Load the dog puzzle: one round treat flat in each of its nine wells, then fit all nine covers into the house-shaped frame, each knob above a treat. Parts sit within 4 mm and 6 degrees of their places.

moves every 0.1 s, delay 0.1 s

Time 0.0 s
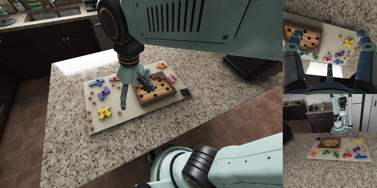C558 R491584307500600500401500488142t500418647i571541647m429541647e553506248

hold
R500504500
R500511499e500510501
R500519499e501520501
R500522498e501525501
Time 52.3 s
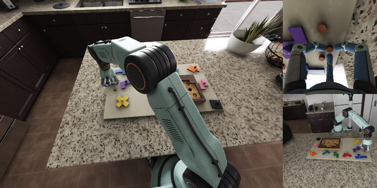C558 R448635356500600500405500530021t500482633i517509632m484509632e505545296

R500501500t500503500i496498500m504498500
Rt500504500i496498500
Rt500500499i499499499m501500499
Rt500502498i496498497m503498498
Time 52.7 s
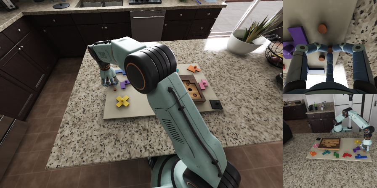C558 R448635356500600500405500530014t500486633i513508633m486508633e505545296

R500500500i495497496m504497497
R500493500t500503498i495497497
R501485500m505498498
R508476499t500504498m505498497
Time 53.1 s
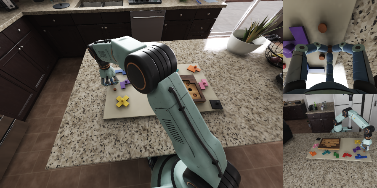C558 R448633356500600500405500530013t500486632i513507632m487507632e505545296

R518471498500499500500i494497497m506497497
R535475497t500505497i493496496m507497496
R549482496500499500500t500504497i494496496m506497496
R556490495t500503498i495497497m505497497
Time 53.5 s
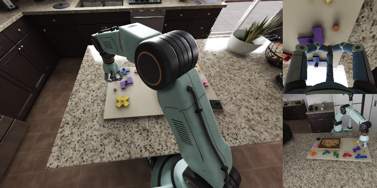C558 R460622355500600500404500529013t500486632i513507633m487507632e512536293

R559494494499499500500t500504498i494497496m506497496
R560497493t500504497i493496495m506496495
R559499493500499499500t500505497m507496495
R559500493500498499500
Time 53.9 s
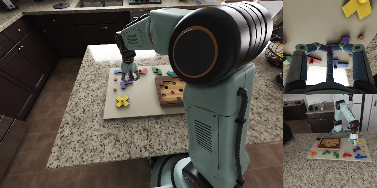C558 R486620353499600500404499527013t500486632i513507632m487507632e527524286

R560500493
R560500494
R560499495500499499500
R560499494500498499500
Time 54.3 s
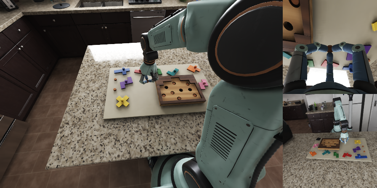C558 R512620350499600500403499525013t500486632i513507632m487507632e539517279

R557500492
R549505492499499499500
R539511494
R524516498
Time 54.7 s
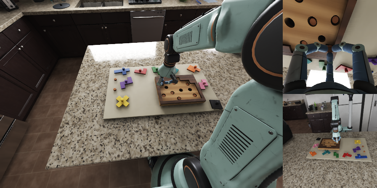C558 R535621346499600500403499523013t500486632i513507632m487507632e546513273

R512517499
R504510500t500504498i494497496m505496496
R501503500t500503498i495498497m504497497
hold
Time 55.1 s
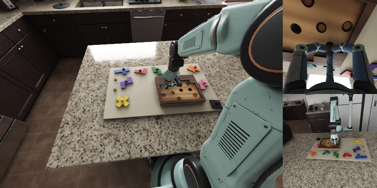C558 R541627346499600500403500523013t500486633i513507632m487507632e548514275

hold
R500503499
R500506499
R500507499
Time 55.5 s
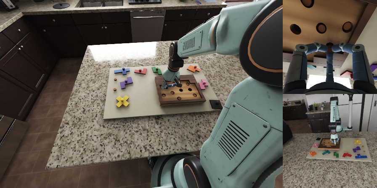C558 R541628346500600500403500523013t500486633i513507632m487507632e548514275

R500506500
hold
R500501500501499500500
R500500500
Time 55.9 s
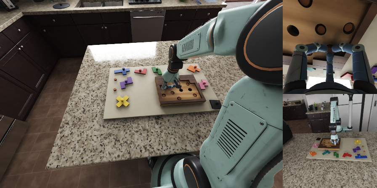C558 R541630346500600500403500523013t500486633i513507632m487507632e548515277

R500500500500500500500
Rt500502499i497498498m504498498
Rt500501499i499499499m501499499
R500501500t500499500i501501500m499501500
